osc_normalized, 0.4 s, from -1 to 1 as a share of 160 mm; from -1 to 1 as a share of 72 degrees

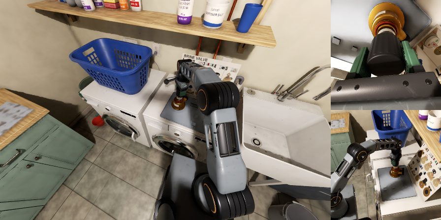R 564 266 159, 0 0 -100, 79 62 0, 57. Base. Camera 9 190 698, 55 19 -81, 32 -95 0

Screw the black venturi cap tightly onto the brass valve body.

[0.009, -0.003, -0.160, 0.000, 0.000, 0.000, 0.00, 0.000, 0.000, 0.000]
